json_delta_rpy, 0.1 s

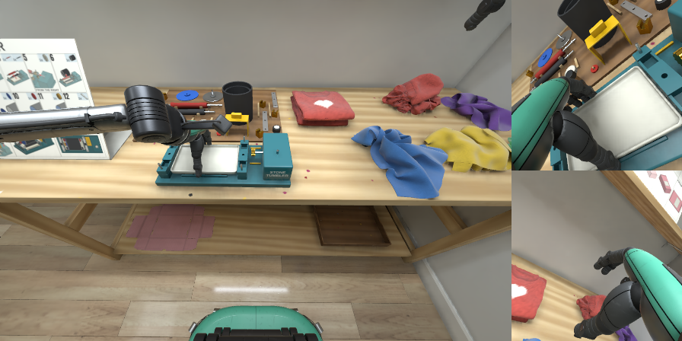R 571 -326 353, 50 -9 -86, 85 -14 50, 86, tips 15 -4 125, 24 97 126, 6 97 126, -10 40 66, -21 39 59. L 532 144 42, 3 3 -100, -100 2 -3, 95, tips 15 10 124, 21 -100 124, 4 -100 125, -13 -101 122, -27 -92 108. Base. Head 0 34. Camera 201 0 372, 65 0 -76, 0 -100 0

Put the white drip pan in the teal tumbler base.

{"left": {"grip": 0.84}}
